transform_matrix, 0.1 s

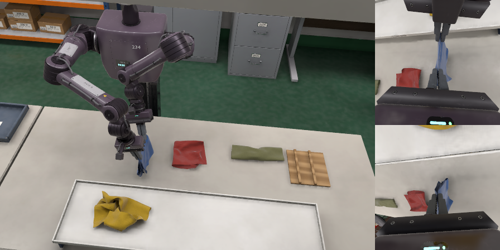R 492 88 968, -14 26 -96, -3 -97 -26, 4. L 389 90 974, 48 21 -85, -3 -97 -26, 3. Base. Camera 1403 340 2130, -69 -4 -72, -9 100 3
right matrix: 0.989 -0.030 -0.142 0.492 0.008 -0.966 0.260 0.088 -0.145 -0.258 -0.955 0.968; gripper: 0.004
left matrix: 0.878 -0.028 0.478 0.389 -0.148 -0.965 0.215 0.090 0.456 -0.259 -0.852 0.974; gripper: 0.003
base: 0.000 0.000 0.000

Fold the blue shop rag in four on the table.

right matrix: 0.990 -0.011 -0.140 0.493 0.031 -0.954 0.298 0.120 -0.137 -0.300 -0.944 0.968; gripper: 0.002
left matrix: 0.881 -0.012 0.473 0.389 -0.152 -0.954 0.259 0.121 0.448 -0.300 -0.842 0.973; gripper: 0.000
